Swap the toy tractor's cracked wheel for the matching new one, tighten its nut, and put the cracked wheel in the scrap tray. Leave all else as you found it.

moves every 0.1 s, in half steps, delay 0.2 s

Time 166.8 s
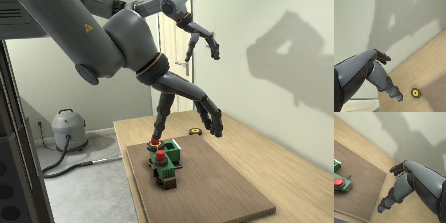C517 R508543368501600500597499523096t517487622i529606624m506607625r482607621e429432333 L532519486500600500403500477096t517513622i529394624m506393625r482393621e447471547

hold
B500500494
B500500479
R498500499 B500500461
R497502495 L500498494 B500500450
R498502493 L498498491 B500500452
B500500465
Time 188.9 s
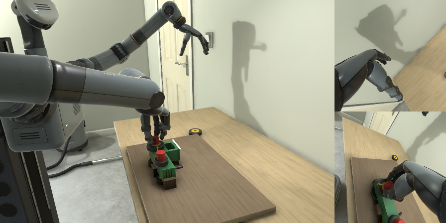C517 R487572424501600500547500588027t517525624i525567625m506570624r487540567e426503334 L530518542499600500400499493096t517513622i529394623m506393625r482393621e436517567

R500500500500484500500t500505498i500495498m500499498
R500500500500454500500t501513496i499491497m500496497r500500498e521516500
R501500498500424500500t501516496m500495498r500500497
R501502498500406500500t501516496i499491498m500494498r500500497
R502500499500396500500t501516495i499490497r500500497
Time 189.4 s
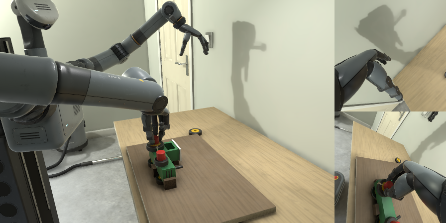C517 R487572424501600499531500595018t517528624i525563625m506563624r487540566e428504334 L530518542499600500400499493096t517513622i529394623m506393625r482393621e436517567

R502502501500390500500t501517495i499488497m500492497r500500497
R500502500500390500500t501518494i499488496r500500497
R501502498500388500500r500500497
R501502498498388501500
R502502499498390499500r500501497e568496574
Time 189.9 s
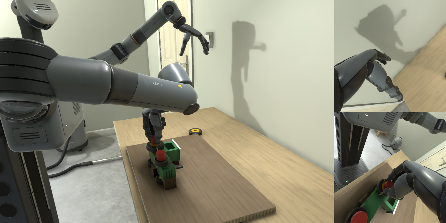C517 R487572424501600500439500579017t517530623i525563625m506563624r487540561e448506344 L530518542499600500400499493096t517513622i529394623m506393625r482393621e436517567

R502502501498390499500
R501502498496388499500e544486569
R501502498496388499500t503518495r500501499
R501502498496390499500
R501502498499390498500e506458550
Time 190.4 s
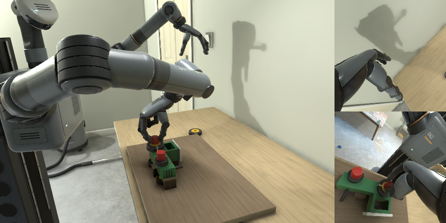C517 R487572424500600501401500487017t516529623i525562625m506563624r487541557e464506362 L530518542499600500400499493096t517513622i529394623m506393625r482393621e436517567

R501502498499390498500e489430551
R501502498499390498500e480434538
R501502498498388499500
R501502496498388499500e478470491
R501502496500390500500
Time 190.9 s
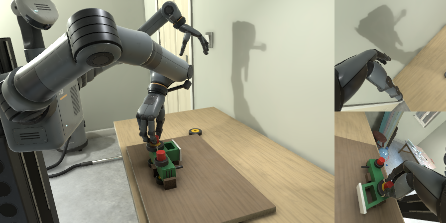C517 R487572425500600500461501408017t517529624i525562625m506562624r487542557e465494374 L529518542499600500400499493096t517513622i529394623m506393625r482393621e436517567

R501502496501390498500
R501502496501388498500e453488440
R501502498500390500500
R501502496500390500500
R501502496501388498500
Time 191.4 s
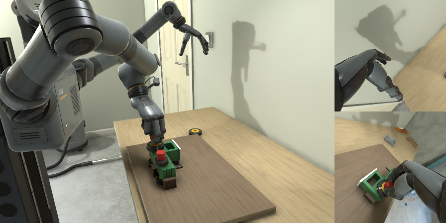C517 R487572425500600500560500420017t517529624i525562625m506562624r487542557e456489365 L529518542499600500400499493096t517513622i529394623m506393625r482393621e436517567

R499502496502392499500
R499502498502396501500
R501502498502402501500
R501502498502412499500
R501502496502424499500
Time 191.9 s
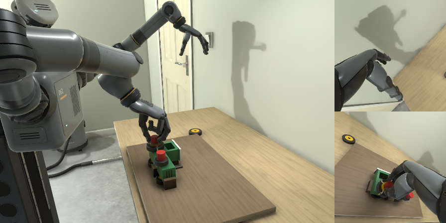C517 R487571425500600499600500510016t517529624i525562625m506562624r487542557e436497341 L530518542499600500400499493096t517513622i529394623m506393625r482393621e436517567

R501502496502456499500
hold
hold
Ri499490497r500501500
R503500497t500509498i500495499m500497499
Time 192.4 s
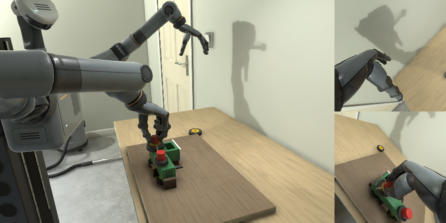C517 R487571424501600499581500559017t518529624i525562625m506562624r487542557e426505333 L530518542499600500400499493096t517513622i529394623m506393625r482393621e436517567

Rt500499500i500501500m500500501r500499500
R501500496500510500500m500501500r500499500
R501500496499522502500t500499500i500501500m500502500
R501502498499546502500t500498500i500501500m500502499
R500500500500572500500t500497500i500502500m500503500e540466528
R500500500501590498500t499495500i501506499m500506500r500499504
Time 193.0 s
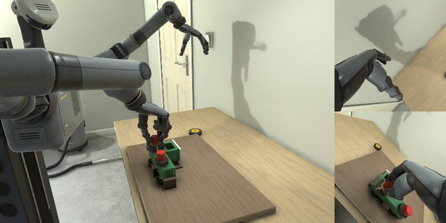C517 R487571424500600499587501549021t518527624i525566625m506564625r487542557e426504334 L530518542499600500400499493096t517513622i529394623m506393625r482393621e436517567

R500498500499600498500i501507499r500498506
R502498501498608499500i500504500m500504500r500499507e596446591
R502498501498612499500r500500505
R502500501498612499500i500499500r500500504
R499502502498612499500e568488593
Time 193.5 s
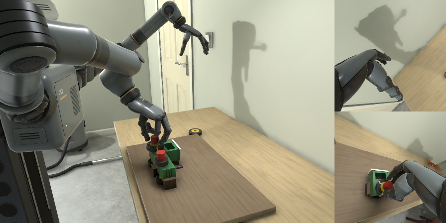C517 R487571424500600500593500462033t517522624i526572625m506571624r487540563e444493348 L530518542499600500400499493096t517513622i529394623m506393625r482393621e436517567

R498500501498612499500
R498498499498610501500
R500500500499610502500e535516544
R500502500499610502500e520502537
R500502500500612500500e512504522
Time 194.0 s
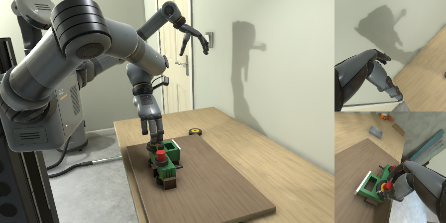C517 R487571424501600500514500401033t517522624i526571625m506571625r487540566e461491370 L530518542499600500400499493096t517513622i529394623m506393625r482393621e436517567

R500500500500612500500
R500500500502610501500
R501500498502610501500e498518470
R501500498500610500500
R500500500501612498500
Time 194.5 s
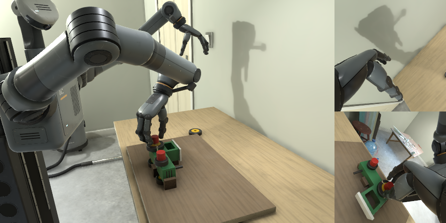C517 R487571424501600499422500438033t517522624i526571625m506571625r487540566e465495374 L530518542499600500400499493096t517513622i529394623m506393625r482393621e436517567

R500500500502612499500
R498500499502610499500
R499500498502610499500
R500500500502610499500
R500500500502612499500
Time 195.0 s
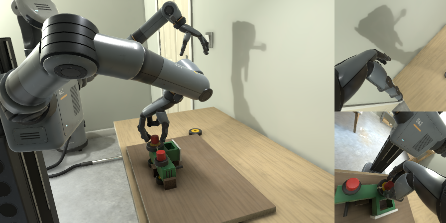C517 R487571424501600498407502536033t517522624i526571625m506571625r487540566e458498359 L530518542499600500400499493096t517513622i529394623m506393625r482393621e436517567

R500500500502612499500
R498498499502610499500
R498498501502610499500
R499498502503606497500e423522456
R499498502501594496500
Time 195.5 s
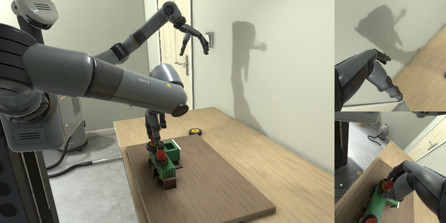C517 R487572424500600498484502599033t517522624i526571625m506571625r487540566e439501341 L530518542499600500400499493096t517513622i529394623m506393625r482393621e436517567

R500498500502576499500
R501496502502542499500
hold
hold
hold
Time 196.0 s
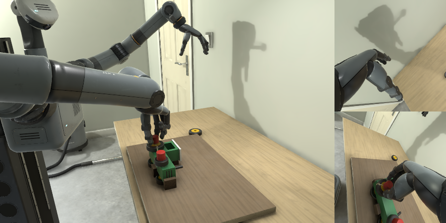C517 R487571424501600500548500588033t517522624i526571625m506571625r487540566e426503334 L530518542499600500400499493096t517513622i529394623m506393625r482393621e436517567

Rt500505500i500497500m500496500
R498500499t500511500i499491500m500491500
R498500499499498502500t500512500i499488500m500489500
R500500500499496502500t500505499i500498500m500498500
R500500500500492500500t501510496i500496498m500498498r500500498
R500502500500484500500t502517494i499493497m500496497r500500497
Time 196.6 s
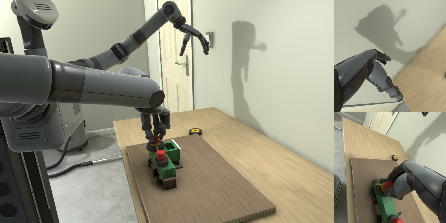C517 R487571424501600500547500588019t517529624i525566625m506563625r487540566e426503334 L530518542499600500400499493096t517513622i529394623m506393625r482393621e436517567

R500500500500454500500t501514496r500500497e522512502
R500500500500424500500t501510497i500494498m500498499r500500497
R502500501500406500500t501510497m500497499r500500497
R502500501500396500500t501512496i499493498m500496498r500500497
R500500500500390500500t501514496i499492498m500495498r500500497
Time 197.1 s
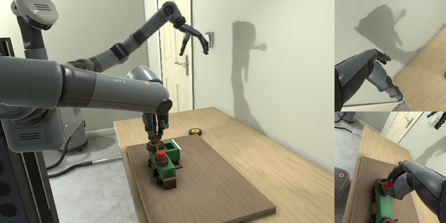C517 R487571424500600499515501599017t517531623i525566624m506563624r487540563e431505335 L530518542499600500400499493096t517513622i529394623m506393625r482393621e436517567

R500500500500388500500i499491498
R500502500500390500500t502514496r500501498
R498500499500390500500r500501498
R498500499498390499500
R499502498498390499500e554488572
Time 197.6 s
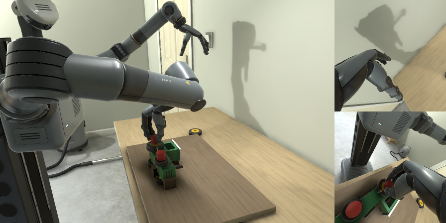C517 R487571424501600500424500565016t516532623i525566624m506563623r487541559e452506348 L530519542499600500400499493096t517513622i529394623m506393625r482393621e436517567

R499502498498390499500r500501499
R499500498498390499500
R499500496498390499500e521482550
R499502496499388498500e506456550
R499502496499390498500e489434545
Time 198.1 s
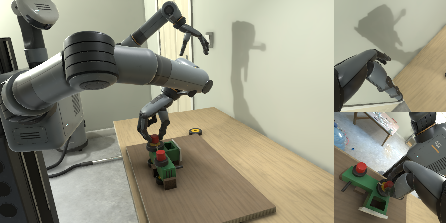C517 R487571425500600501406500467016t516531623i525565624m506563623r487542557e466505365 L530519542499600500400499493096t517513622i529394623m506393625r482393621e436517567

R500502494499390498500e480438532
R500502494499390498500
R502502494500390500500e474468488
R502502492500388500500t503516495r500501500
R502502494501390498500
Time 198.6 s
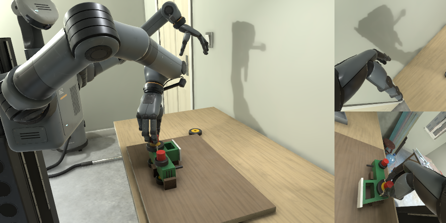C517 R487571425500600500481500402016t516531623i525564624m506562623r487542557e464492374 L529519543499600500400499493096t517513622i529394623m506393625r482393621e436517567

R502502494501390498500
R502502494501388498500
R502502494502388501500
R504502495502390501500
R503502497502392499500m500498500
